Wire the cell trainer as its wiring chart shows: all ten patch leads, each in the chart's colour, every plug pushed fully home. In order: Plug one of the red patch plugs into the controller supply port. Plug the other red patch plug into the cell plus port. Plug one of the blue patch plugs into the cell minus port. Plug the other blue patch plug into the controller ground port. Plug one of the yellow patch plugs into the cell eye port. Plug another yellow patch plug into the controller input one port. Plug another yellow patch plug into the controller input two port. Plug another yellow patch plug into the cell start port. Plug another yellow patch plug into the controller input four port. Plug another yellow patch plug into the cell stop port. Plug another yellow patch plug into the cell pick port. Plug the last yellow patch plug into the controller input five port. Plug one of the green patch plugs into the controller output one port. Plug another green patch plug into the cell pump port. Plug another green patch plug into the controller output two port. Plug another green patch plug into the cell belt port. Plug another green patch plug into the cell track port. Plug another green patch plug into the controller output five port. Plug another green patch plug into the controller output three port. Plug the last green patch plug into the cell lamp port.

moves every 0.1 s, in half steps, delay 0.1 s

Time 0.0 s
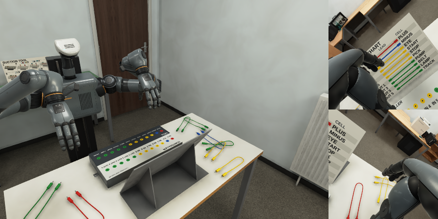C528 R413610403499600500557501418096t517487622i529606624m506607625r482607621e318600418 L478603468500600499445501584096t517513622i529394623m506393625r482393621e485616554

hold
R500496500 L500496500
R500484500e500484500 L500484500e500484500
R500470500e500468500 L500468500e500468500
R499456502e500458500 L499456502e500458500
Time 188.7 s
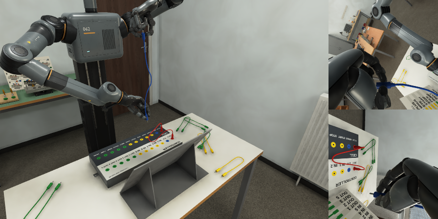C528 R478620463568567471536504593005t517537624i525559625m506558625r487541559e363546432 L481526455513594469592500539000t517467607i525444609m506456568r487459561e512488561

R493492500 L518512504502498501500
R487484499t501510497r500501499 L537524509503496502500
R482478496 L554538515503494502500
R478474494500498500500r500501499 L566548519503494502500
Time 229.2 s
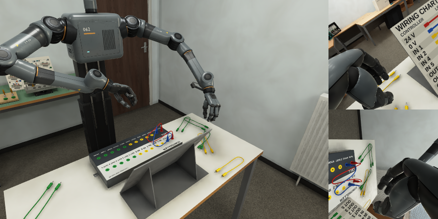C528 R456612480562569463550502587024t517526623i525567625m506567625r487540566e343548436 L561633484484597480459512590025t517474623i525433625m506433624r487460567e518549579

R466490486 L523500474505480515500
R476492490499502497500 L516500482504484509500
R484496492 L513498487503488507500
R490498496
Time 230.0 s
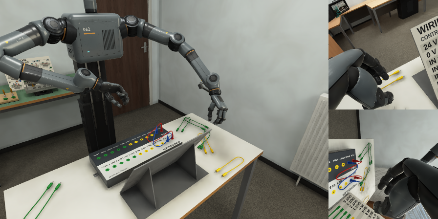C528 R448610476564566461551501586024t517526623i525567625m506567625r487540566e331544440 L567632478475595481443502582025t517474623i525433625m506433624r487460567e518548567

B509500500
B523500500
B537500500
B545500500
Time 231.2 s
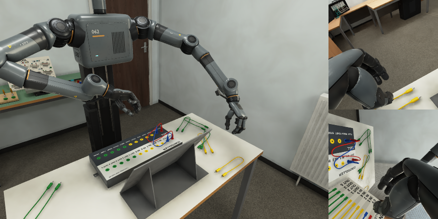C528 R465609455564566461551501586024t517526623i525567625m506567625r487540566e349544418 L584632457475595480443502582025t517474623i525433625m506433624r487460567e536548546

hold
hold
hold
hold
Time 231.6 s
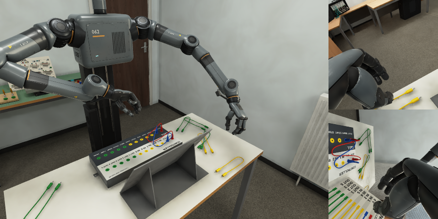C528 R466610454564567461551501586024t517526623i525567625m506567625r487540566e349545418 L585633456475595481443501582025t517474623i525433625m506433624r487460567e536548546

hold
hold
R502506497 L501506498
R503516495e500514500 L502518497e500516500
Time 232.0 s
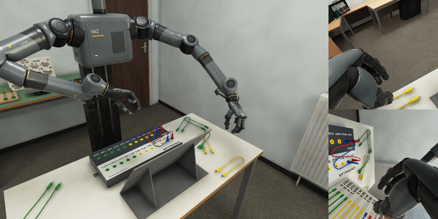C528 R465609455564566461551501586024t517526623i525567625m506567625r487540566e349545418 L584632457475595480443502582025t517474623i525433625m506433624r487460567e536548546

R501528498e500528500 L501530498e500530500
R499540502e500540500 L499540502e498540499
R499546502e501546503 L499544502e498544496
R499544502e499544502 L499544502e499542497
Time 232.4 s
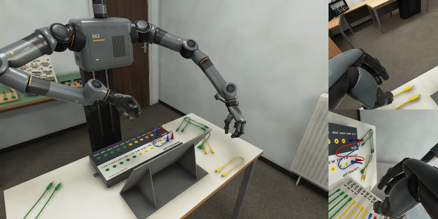C528 R466617455564566461551501586024t517526623i525567625m506567625r487540566e349550419 L585640456475595481443502582025t517474623i525433625m506433624r487460567e536554546

R500542500e500542500 L500542500e498542499
R500538500e500538500 L501540498e500540500
R500538500e500538500 L500540500e500538500
R500536500e500536500 L500534500e502536501
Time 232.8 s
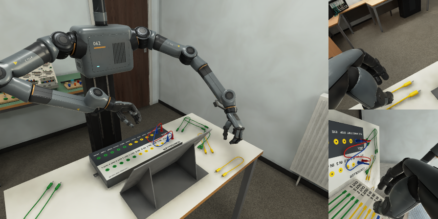C528 R466626455564566461551501586024t517526623i525567625m506567625r487540566e349560419 L585649456475595481443502582025t517474623i525433625m506433624r487460567e536563545

R500536500e500538500 L499536502e500538500
R500534500e500536500 L500536500e500536500
R500538500e500538500 L500538500e500538500
R500540500e500538500 L500538500e502538501
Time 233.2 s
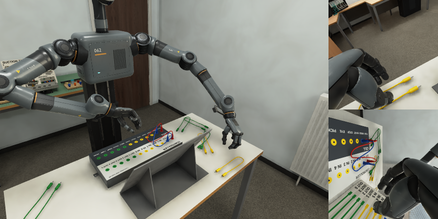C528 R466634455564566461551501586024t517526623i525567625m506567625r487540566e349568419 L585657457475595481443502582025t517474623i525433625m506433624r487460567e536571545

R500540500e500538500 L500540500e500540500
R499538502e500538500 L500538500e500540500
R499536502e500536500 L500536500e502536501
R500530500e499532497 L500528500e504530505
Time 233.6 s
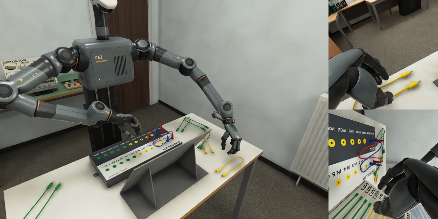C528 R466643455564566461551501586024t517526623i525567625m506567625r487540566e349576419 L585666457475595481442502582025t517474623i525433625m506433624r487460567e536580545

R500518500e499520497 L500516500e504520505
R498504499
hold
hold
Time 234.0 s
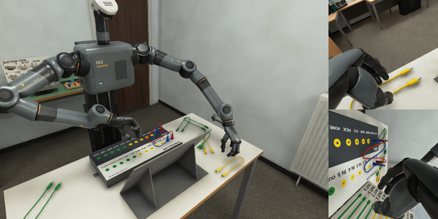C528 R466646454564566461551501586024t517526623i525567625m506567625r487540566e349581418 L585668457475595481443502582025t517474623i525433625m506433624r487460567e536584546

hold
hold
L500502500i500498500m500501500
Lt500508502i501490502m500508495
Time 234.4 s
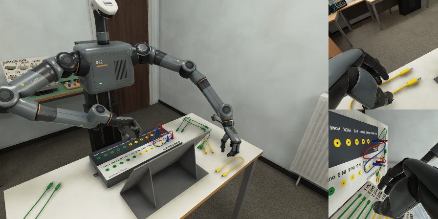C528 R466646455564566461551501586024t517526623i525567625m506567625r487540566e349581418 L585669457475595481443502582025t517474623i525433625m506433624r487460567e536584546

Lt499521502i502477502m500520479
Lt500532500i503469500m500522463
Lt500530497i502473497m500513460
Lt501520496m500504476
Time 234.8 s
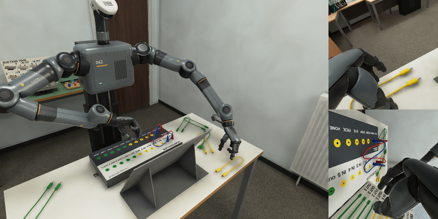C528 R466646455564566461551501586024t517526623i525567625m506567625r487540566e349581418 L585669457475595481443502582053t516499625i528405626m506455595r487460567e536584546

Lm500501490
Lm500500495
hold
L497502498t500495502i500504501
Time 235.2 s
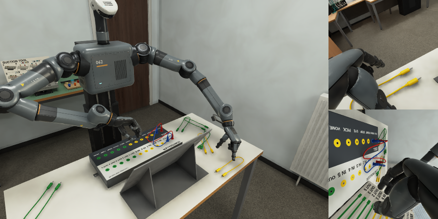C528 R466646455564566461551501586024t517526623i525567625m506567625r487540566e349581418 L585669457475595481443502582070t517513622i529397625m506456576r487460567e536584546

L495506492t500489502i499510501
L491512488t500488501i499510500
L487518483t499489501i499508499
L485520479i500507493
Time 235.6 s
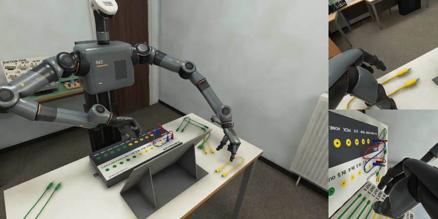C528 R466646455564566461551501586024t517526623i525567625m506567625r487540566e349581418 L583670455475595481442502582054t517503623i528408626m506456575r487460567e536585545

L486520477t500496499i500510487
L486520477t500498496i499511485
L485520479t500494492i499510490
L486518480t501489484i500503495
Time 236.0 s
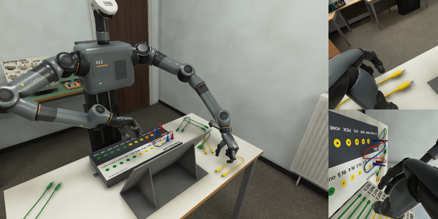C528 R466646455564566461551501586024t517526623i525567625m506567625r487540566e349581418 L580675450475595481443501582040t517496623i527422611m506456575r487460567e534589540

L488516481t501490486i500503499
L491514485t500493494
L492510490t500500504i500505499m500500499r500500499
L496506495t499502501i500501500m500500501r500499500
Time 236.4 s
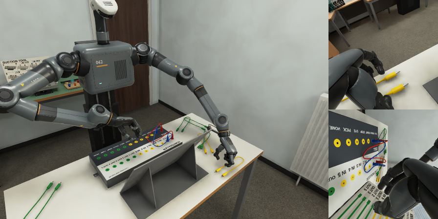C528 R466646455564566461551501586024t517526623i525567625m506567625r487540566e349581418 L578678446475595481443501582026t518484610i526426609m506456575r487460567e532592536

Lt500499497i500499500m500500501
L498500499t500499495r500500501
Lt500498497
L500500500502500501500t500498499m500500499
hold
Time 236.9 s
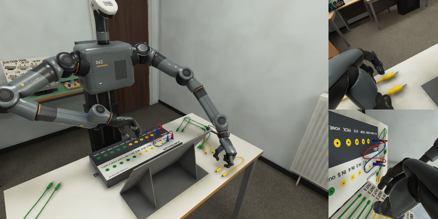C528 R466646455564566461551501586024t517526623i525567625m506567625r487540566e349581418 L577679445475595481443502582026t517484608i526426609m506456576r487460567e531593536

hold
L498504496t500496500i500505500
L494508494t500495500
L489512491i500505500
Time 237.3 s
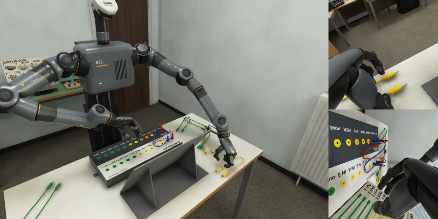C528 R466646455564566461551501586024t517526623i525567625m506567625r487540566e349581418 L577679445474595481443501582023t518481608i526427609m506456575r487460567e531593535

L487516490t500497500i500505500
L489522491498502499500
L494524494t500498500
L497524498t500497500
